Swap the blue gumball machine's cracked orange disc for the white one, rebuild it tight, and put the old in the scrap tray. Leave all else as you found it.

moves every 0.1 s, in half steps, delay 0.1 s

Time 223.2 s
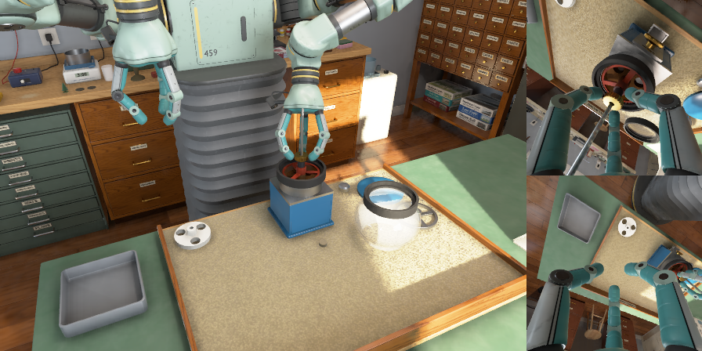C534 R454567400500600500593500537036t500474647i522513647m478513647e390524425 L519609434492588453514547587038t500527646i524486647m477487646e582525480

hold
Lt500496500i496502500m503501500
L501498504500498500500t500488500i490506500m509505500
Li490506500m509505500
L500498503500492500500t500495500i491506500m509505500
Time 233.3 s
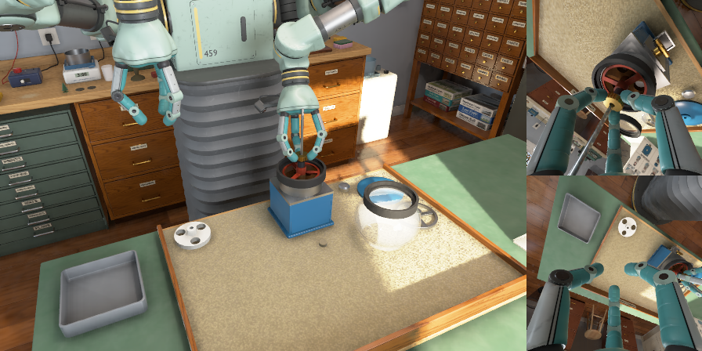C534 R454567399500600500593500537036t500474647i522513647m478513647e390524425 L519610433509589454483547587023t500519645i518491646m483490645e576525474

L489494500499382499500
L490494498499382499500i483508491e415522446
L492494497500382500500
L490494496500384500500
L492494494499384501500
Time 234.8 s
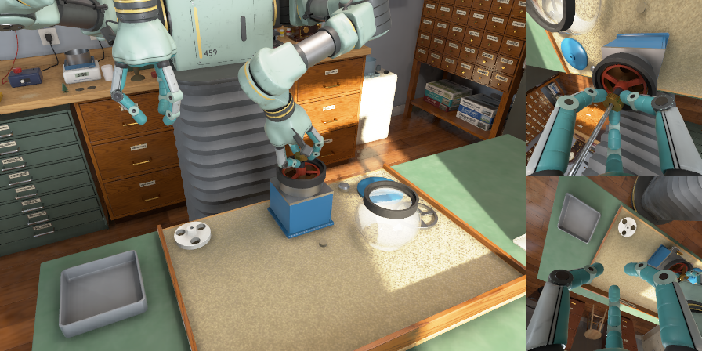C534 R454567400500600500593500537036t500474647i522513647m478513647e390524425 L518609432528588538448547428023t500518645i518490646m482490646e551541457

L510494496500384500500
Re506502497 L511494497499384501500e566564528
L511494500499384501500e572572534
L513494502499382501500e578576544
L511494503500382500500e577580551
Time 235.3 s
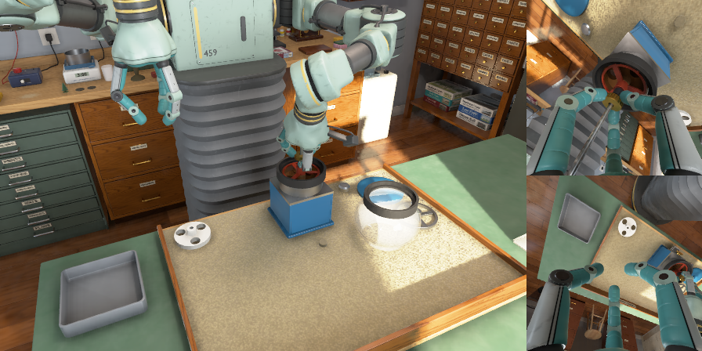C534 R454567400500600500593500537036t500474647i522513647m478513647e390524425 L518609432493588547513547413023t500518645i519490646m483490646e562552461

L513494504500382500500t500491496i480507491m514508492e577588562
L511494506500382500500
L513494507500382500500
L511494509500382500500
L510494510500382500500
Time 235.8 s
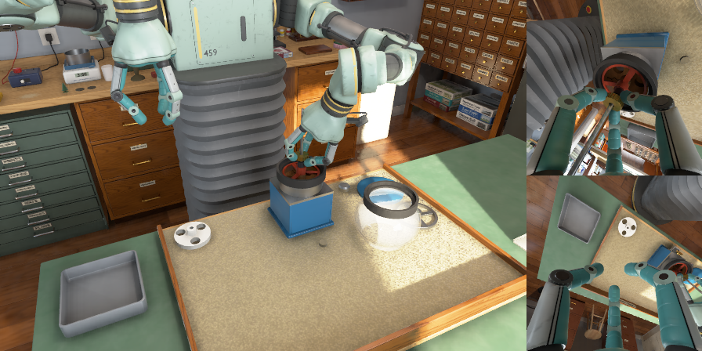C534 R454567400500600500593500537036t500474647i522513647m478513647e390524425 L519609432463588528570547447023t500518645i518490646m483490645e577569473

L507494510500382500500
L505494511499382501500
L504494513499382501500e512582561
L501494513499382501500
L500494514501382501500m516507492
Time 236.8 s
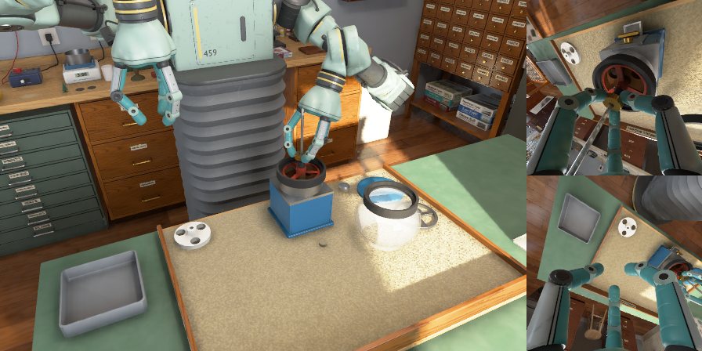C534 R454567399500600500593500537036t500474647i522513647m478513647e390524425 L519609433464588469566548558023t500518645i518489646m483490646e583595492

Lm517506491
hold
Lt500494497i486507493m513505494
Lt500498499i495502498m504502498
L501496504500508500500t500501500i501500500m499500500
L504496501501538499500t500502500i501499500m498499500
L504496499501570499500t500503500i502498500m498498500
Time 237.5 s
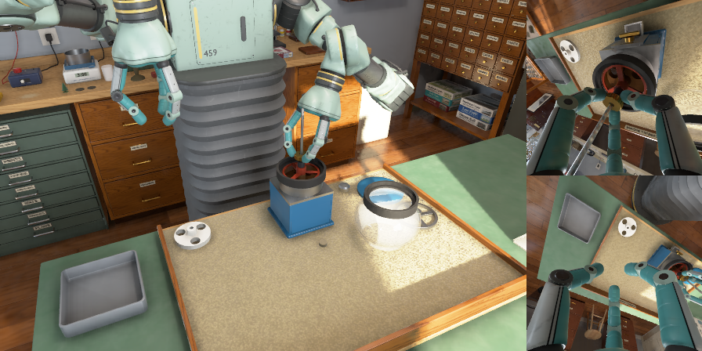C534 R454567400500600500593500537036t500474647i522513647m478513647e390524425 L519609433464588469566548558026t500519645i519489647m481490646e583596492

L506496494500598500500t500504500i503498500m498498500
L504496493500610500500t500503500m498498500
L503498492499616501500t500501500
L502496493499616501500i501499500
L499496493499616501500t500502501e476420432
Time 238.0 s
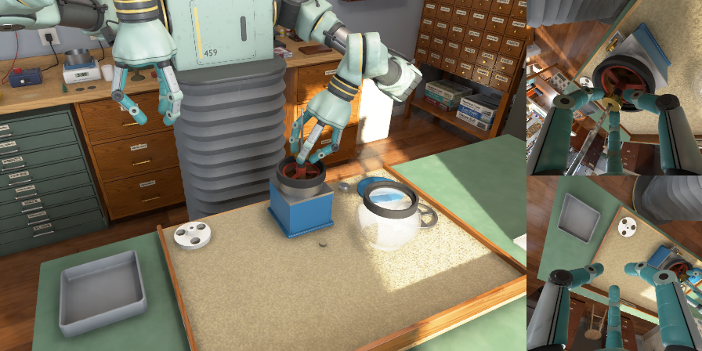C534 R454567400500600500593500537036t500474647i522513647m478513647e390524425 L520609433453588497588547507034t500523645i522487647m478488646e585587488

L497496491499616501500t500503501m499499500
L494496491499616501500t500503501
L494496491499616501500t500502501i501500500
L493496493500616500500
L493496496499616499500
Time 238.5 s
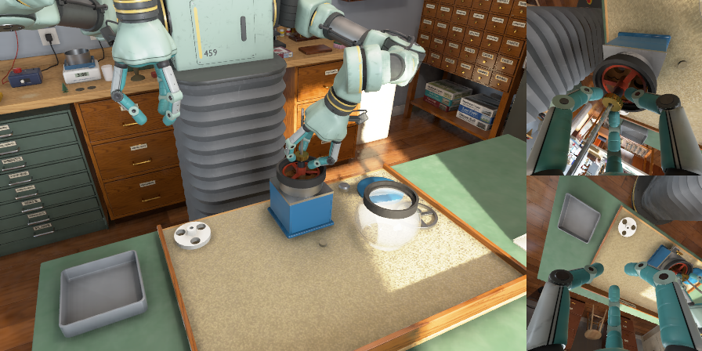C534 R454567400500600500593500537036t500474647i522513647m478513647e390524425 L519609432464588531567547443037t500526646i523486647m477487646e579571475

L492494497499616499500t500501500
L493494498499616501500
L492494500499616501500
L493496501500616500500
L490496504500616500500e421442465
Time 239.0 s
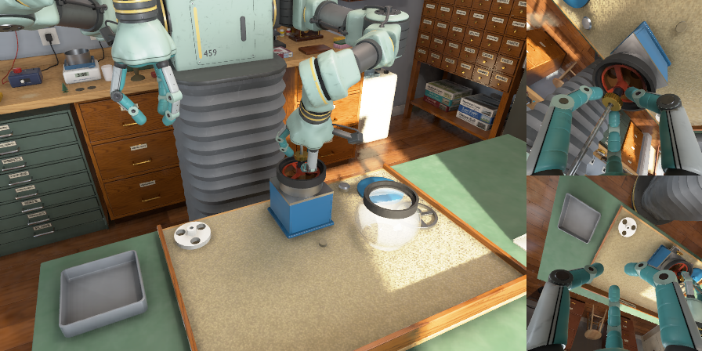C534 R454567400500600500593500537036t500474647i522513647m478513647e390524425 L518609431495588547508547412038t500527647i524486647m477487646e564553462

L491496506499616499500
L490496507500618500500
L491496508500618500500
L493498510500618500500
L494498511500616500500
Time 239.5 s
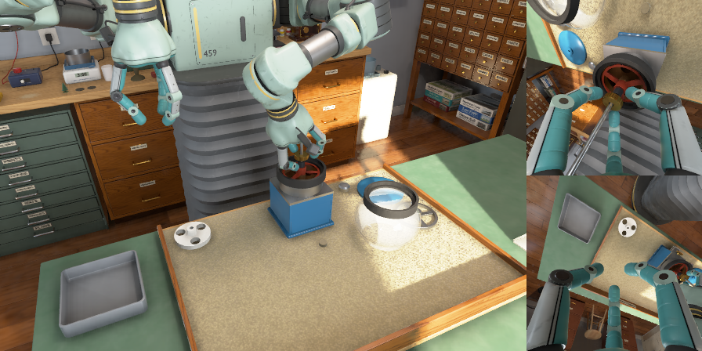C534 R454567400500600500593500537036t500474647i522513647m478513647e390524425 L517609431530588536444547432038t500527647i524486647m477487646e552542457

L496498513500616500500e491464503
L496498513500614500500
L497498514500614500500
L500498514500614500500
L501498513500616500500
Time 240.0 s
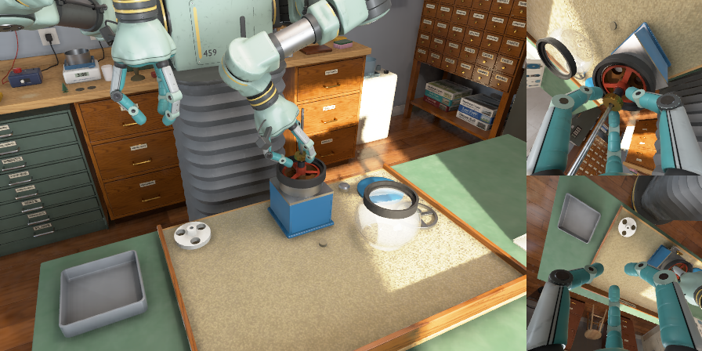C534 R454567400500600500593500537036t500474647i522513647m478513647e390524425 L517609432547588505412547491038t500527647i524486647m477487646e549534458

L504498513500616500500e541472522
L504498513500616500500e555476528
L507498513500616500500
L508498511500614500500
L508498511500614500500
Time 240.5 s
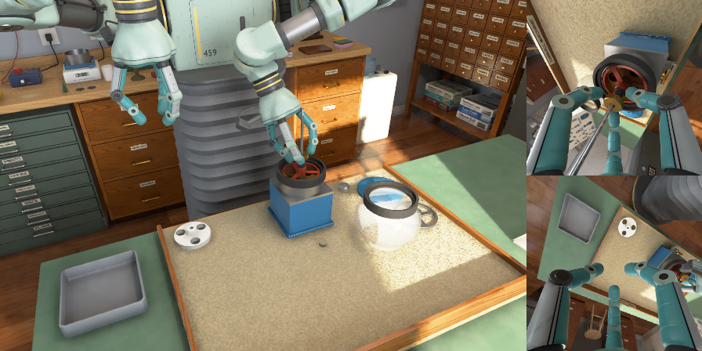C534 R454568400500600500593500537036t500474647i522513647m478513647e390524425 L518609433537588470431547555039t500527647i524486647m477487646e557527462

L510498510501614501500
L510496510501616501500
L510496507500616500500
L511496506499610501500
L508496503499582501500
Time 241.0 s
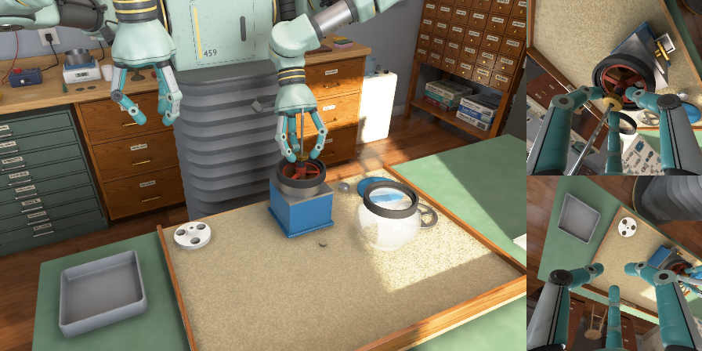C534 R454567400500600500593500537036t500474647i522513647m478513647e390524425 L518609434506588454489547588039t500527647i524486647m477487646e574525473

hold
hold
hold
hold
hold
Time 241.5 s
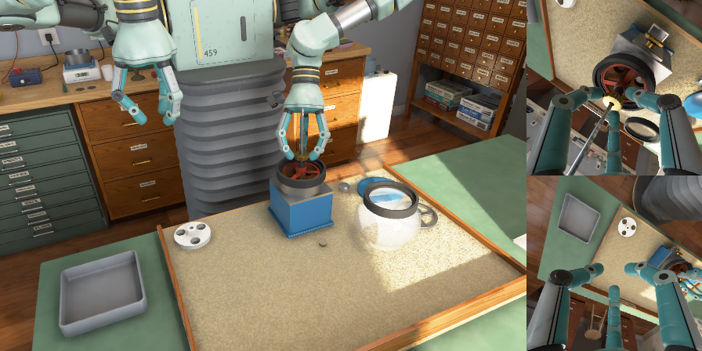C534 R454567400500600500593500537036t500474647i522513647m478513647e390524425 L519609434492588454514547587039t500527647i524486647m477487646e583525480

Lt500496500i496503500m502502501
L500498503500498500500t500488500i489507500m509505501
Lt500488500m510506500
L499498504500492500500t500494500i497501499m506503500
L496498504500462500500t500499498i494503496m504502497
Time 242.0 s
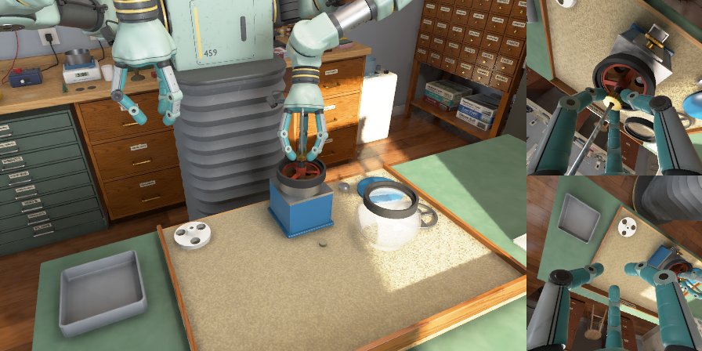C534 R454567400500600500593500537036t500474647i522513647m478513647e390524425 L519609434493588454513547587025t500519648i519489649m482490648e583525480

L493498504500430500500t500496496i489506493m509505494
L491498503500402500500t500493495i486508492m511507492
L489498503500390500500t500492496i485507492m512508493
L489496503499384499500t500491496i484508492m513508493
L490496501499384499500t500490495i483508491m515508492
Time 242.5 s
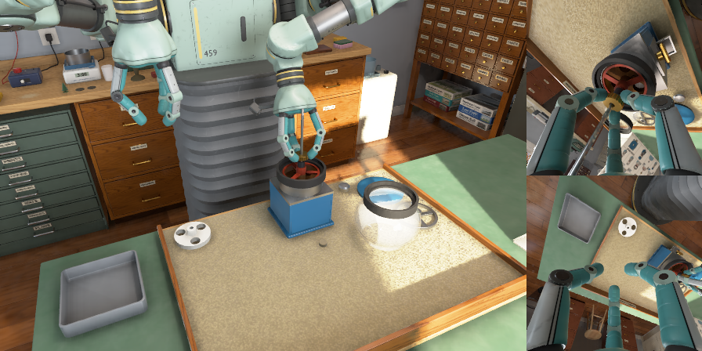C534 R454568399500600500593500537036t500474647i522513647m478513647e390524425 L518609433516589456470546583023t500519645i518491646m482491646e573525472

L490496498499384499500
L492496497500382500500
L493496496500382500500e436532462
L493494493500382500500e447536468
L494494494500384500500e458540474
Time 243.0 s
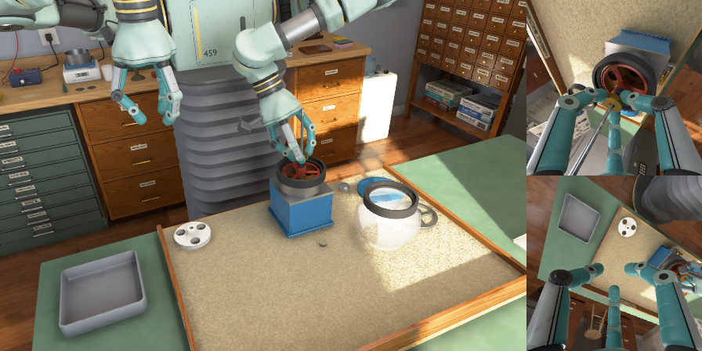C534 R454567400500600500593500537036t500474647i522513647m478513647e390524425 L518609433542588480420547538023t500518645i518491646m482491646e556528461

L496494493500384500500
L497496491497384500500
L497496491497382500500
L500494492497382500500
L502494490500384500500
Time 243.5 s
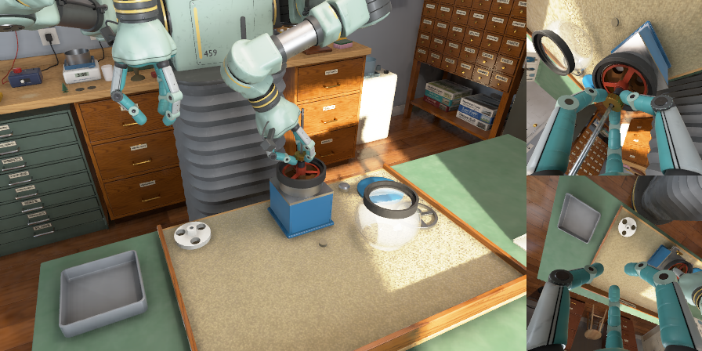C534 R454567400500600500593500537036t500474647i522513647m478513647e390524425 L518609433545588515417547471023t500518645i518490646m482491646e550535457

L503494492500384500500
L506494492500384500500e521550502
L507494493499382501500
L509494494499382501500
L510494496499382501500
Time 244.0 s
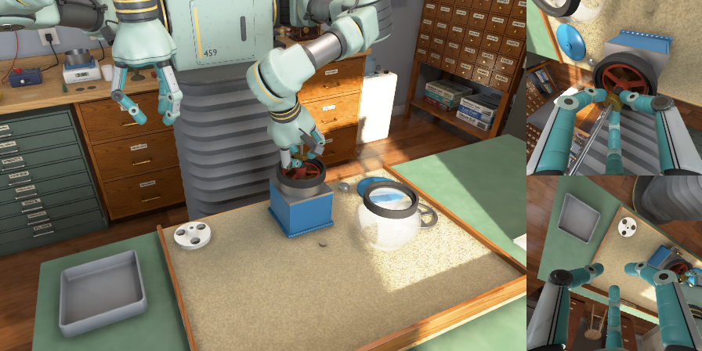C534 R454567400500600500593500537036t500474647i522513647m478513647e390524425 L518609432521588542460547421023t500517645i518490646m483490646e552543457

L511494497500384500500
L511494497500384500500
L513494499500382500500t500492496i482508491m515507492
L513494502500382500500e577580551
L513494504500382500500e577592562
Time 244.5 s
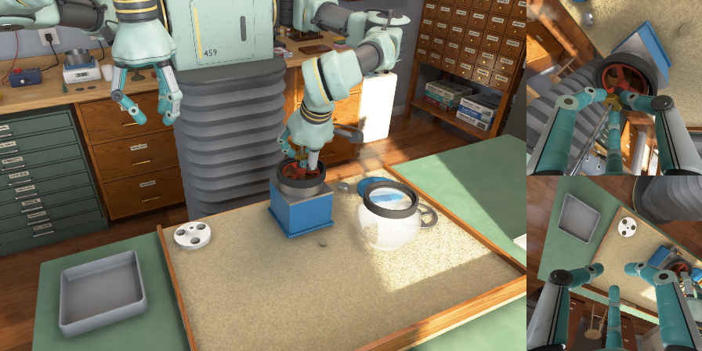C534 R454567400500600500593500537036t500474647i522513647m478513647e390524425 L518609432486588545526547416023t500518645i519490646m483490645e565555463

L511494506500382500500e572596569
L511494509500382500500
L510496510500382500500
L510496510500382500500
L508496511500382500500i481507491
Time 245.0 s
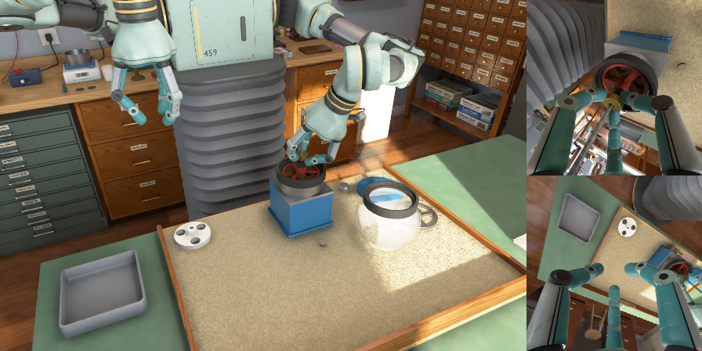C534 R454567400500600500593500537036t500474647i522513647m478513647e390524425 L519609432459588523578547459023t500518645i518491646m483491645e579573475

L505496511500382500500
L504496513499382501500e513582562
L501496513499382501500e502576554
L500496514499382501500e492566541
L498494513500388500500e488550525
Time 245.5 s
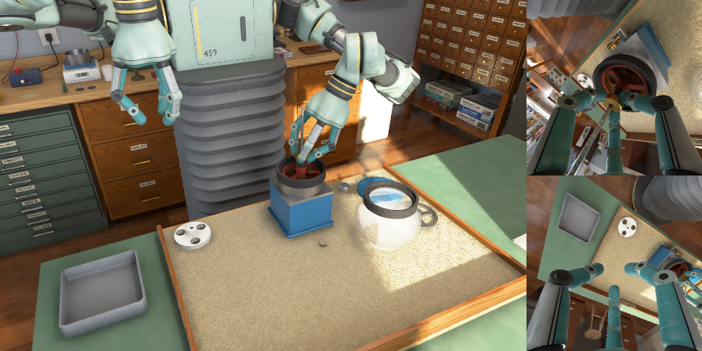C534 R454567400500600500593500537036t500474647i522513647m478513647e390524425 L519609433455588487585547525022t500517645i518490646m483490645e584589489

L498496510500418500500m516506492
L500496508500452500500m517506492
L501496504
Lm517505492
Lt500494497
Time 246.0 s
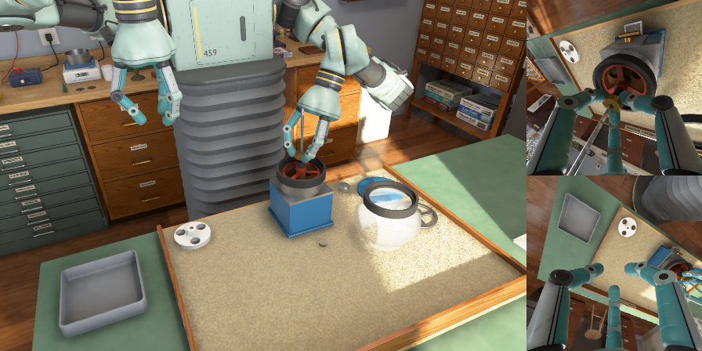C534 R454567399500600500593500537036t500474647i522513647m478513647e390524425 L519609433465588468566547559022t500516644i518489646m482490645e582596492

L501496504500500500500
hold
hold
Lt500495498i486506493m513504494
Lt500499499i495502498m505501498
Lt500501500i501500500m499500500
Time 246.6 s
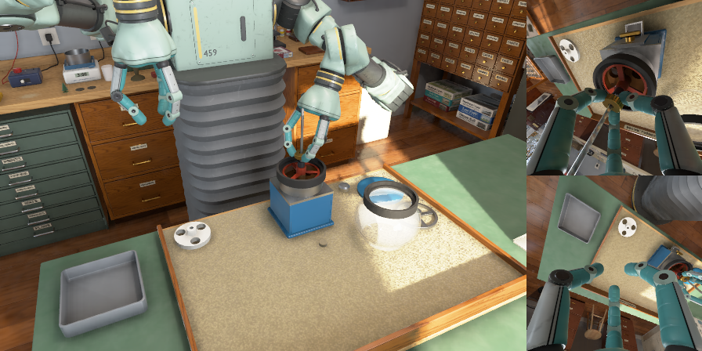C534 R454567400500600500593500537036t500474647i522513647m478513647e390524425 L519609433465588468565547559022t500516644i518489646m483490645e582596492

Lt500502500i502499500m498499500
L501494504500506500500t500503500i502498500m497498500
L503490503500512500500t500504500i503498500m497498500
L501486501500520500500t500511501i507496500m493495500
L503482500500526500500t500511502m493496501
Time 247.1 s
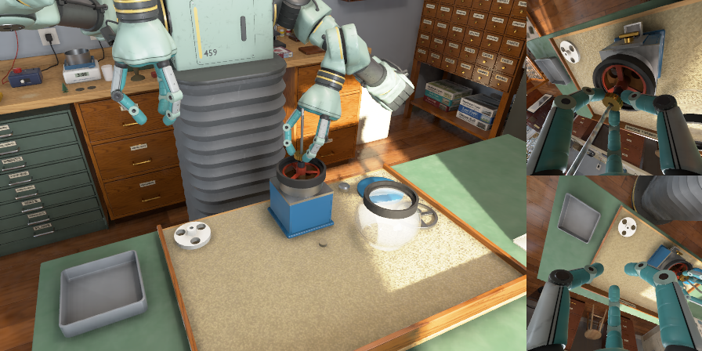C534 R454567400500600500593500537036t500474647i522513647m478513647e390524425 L520608433464588469566547558030t500520644i521487646m479488646e583595492

L501484499500526500500
L501484499500522500500t500504501
hold
Li501500500
hold
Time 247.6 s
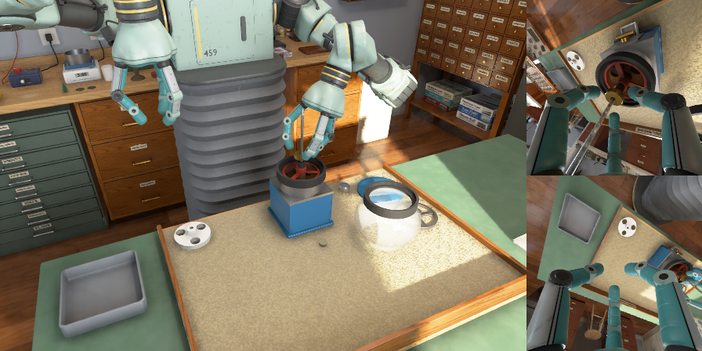C534 R454567400500600500593500537036t500474647i522513647m478513647e390524425 L520606433460588475574547548047t500531646i527484647m473484647e584592491

hold
Lt500513500
L500498503t500529501
Lt500524501
Lt500516501
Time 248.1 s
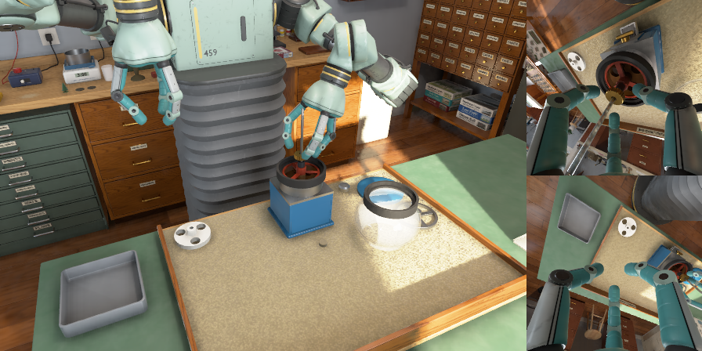C534 R454567400500600500593500537036t500474647i522513647m478513647e390524425 L520606433460588475575547547056t500544647i528484647m473484647e584592490

Lt500510501
Lt500508501
Lt500508500
Lt500509500
Lt500509499
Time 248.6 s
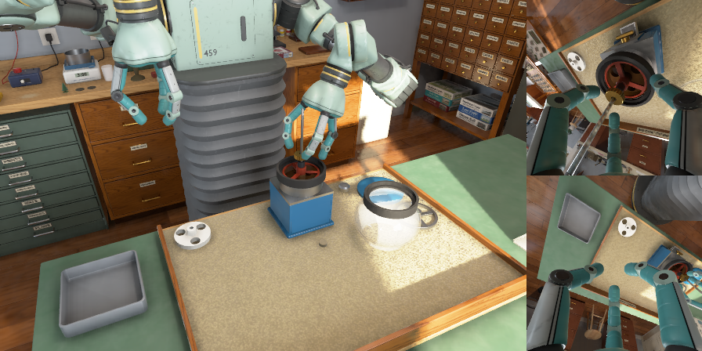C534 R454567400500600500593500537036t500474647i522513647m478513647e390524425 L520606433460588475575547547071t500566649i528484647m473484647e584592490

Lt500508499
Lt500508499
Lt500508499
Lt500508498
Lt500509497
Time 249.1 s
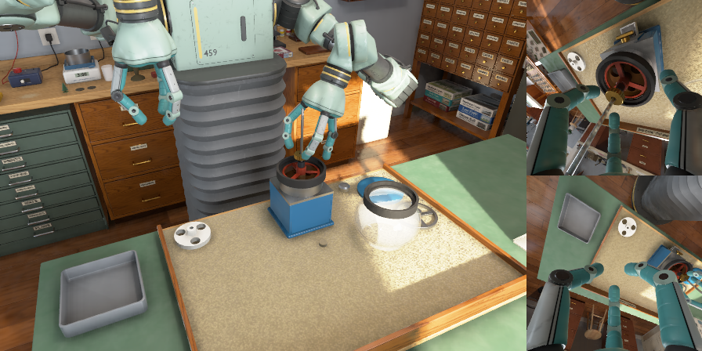C534 R454567400500600500593500537036t500474647i522513647m478513647e390524425 L520606433460588475575547547080t500580647i528484647m473484647e584592490

L500498503t500506498
L501508504t500505498
L503520506t500503498
L504538507
L506548509
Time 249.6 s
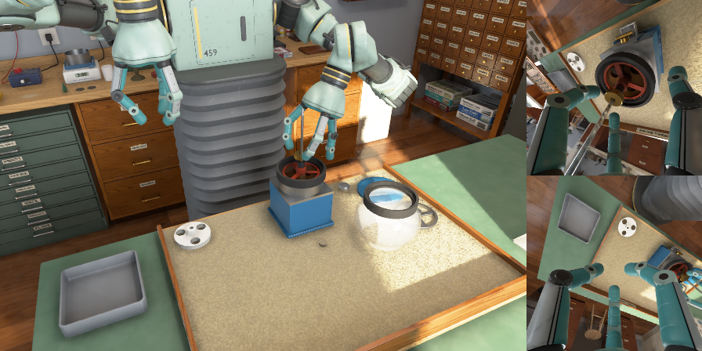C534 R454567400500600500593500537036t500474647i522513647m478513647e390524425 L520607433460588475575547547086t500589644i528484647m473484647e584593491

L506548506t500501500
L506538503
L503528503
L501520504
L500514503
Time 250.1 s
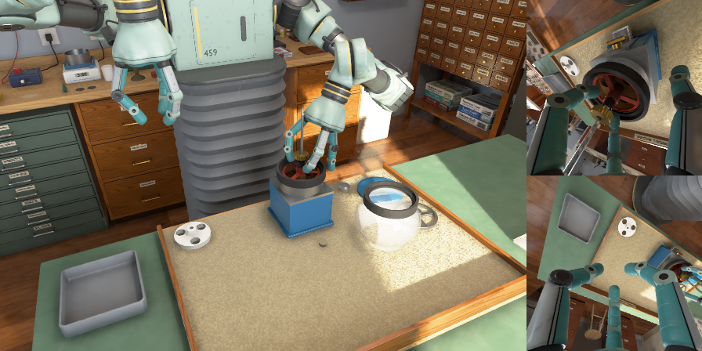C534 R454567400500600500593500537036t500474647i522513647m478513647e390524425 L521615434460588475575547547087t500591643i528484647m473484647e584598495

hold
hold
hold
hold
Li495502501m505503501
hold
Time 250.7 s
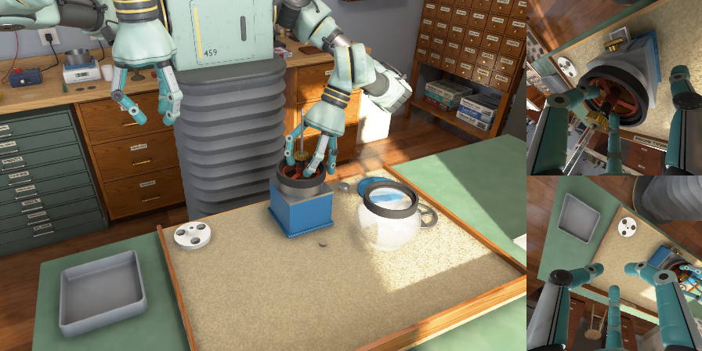C534 R454567400500600500593500537036t500474647i522513647m478513647e390524425 L521617434460588475575547547087t500591643i528484647m473484647e583599496

L500496503i495503501
Li496503501m505503501
Li496503501m505503501
Li495503500m505503500
Li494503500m506504499
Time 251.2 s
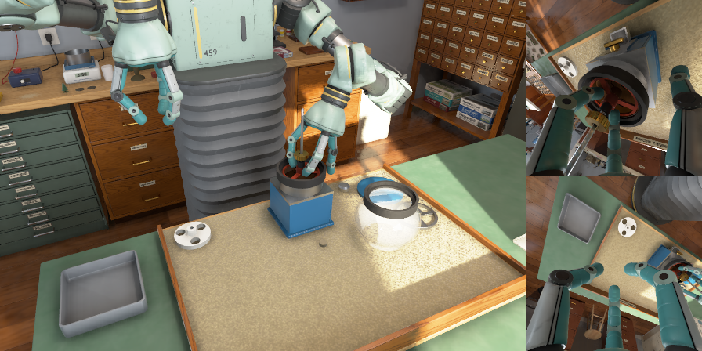C534 R454567400500600500593500537036t500474647i522513647m478513647e390524425 L521617434460588475575547547078t500591643i522488648m479488648e583599496

Li493504499m507504499
Li493504499m507504499
Li492504498m507504498
Lm509504497
hold
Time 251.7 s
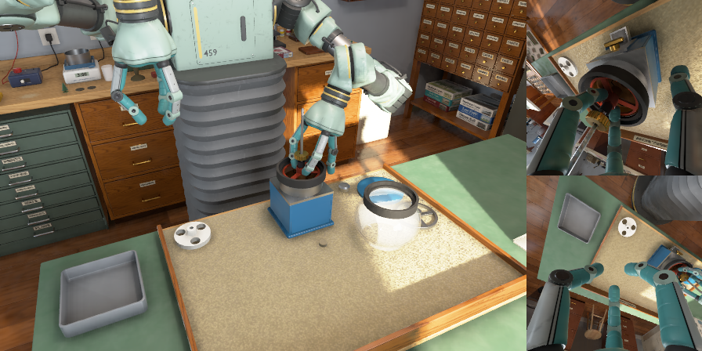C534 R454567400500600500593500537036t500474647i522513647m478513647e390524425 L521617434460588475575547547070t500591643i517491649m484492649e583599496

Lm508502497
hold
L500498503i492503497
L500490503
L500480503
L500462503
L500446503
L500430503
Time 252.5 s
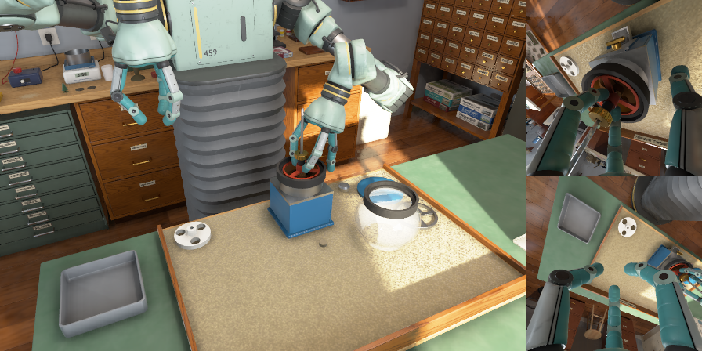C534 R454567400500600500593500537036t500474647i522513647m478513647e390524425 L521614434460588475575547547069t500591643i517492649m484492649e584598495

L501422504
L500426503
L500436503501500496500
L499456501506500492500
L497474500510500485500
